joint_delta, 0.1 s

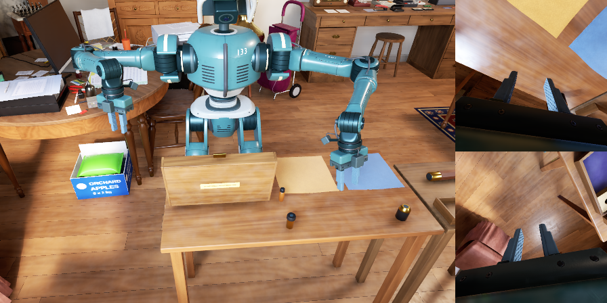R joints 90 95 -78 132 -86 97 -118, 304 -380 951, 8 -4 -100, 42 91 0, 30. L joints 94 61 -104 93 -101 73 -123, 524 374 855, 21 11 -97, -38 92 2, 50. Torso joints 330. Base. Camera 1253 -58 1529, -81 5 -59, 6 100 0

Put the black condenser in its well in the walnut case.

L488515509421501473442504 B500500500
